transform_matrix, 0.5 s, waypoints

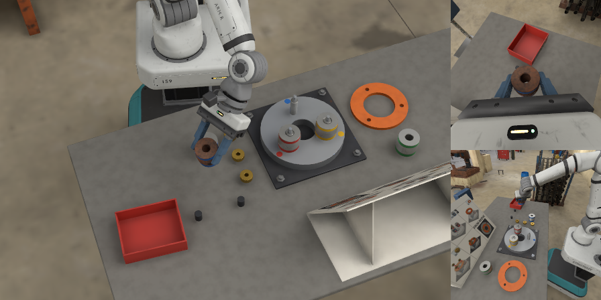R 613 63 159, 45 -47 -76, -71 -70 2, 53. Camera 1563 77 1559, -56 2 -83, 7 100 -2
matrix: 0.543 -0.711 0.447 0.613 -0.534 -0.703 -0.469 0.063 0.648 0.016 -0.762 0.159; gripper: 0.053

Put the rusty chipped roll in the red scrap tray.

matrix: 0.180 -0.961 0.211 0.720 -0.606 -0.278 -0.746 -0.069 0.775 0.006 -0.632 0.146; gripper: 0.043
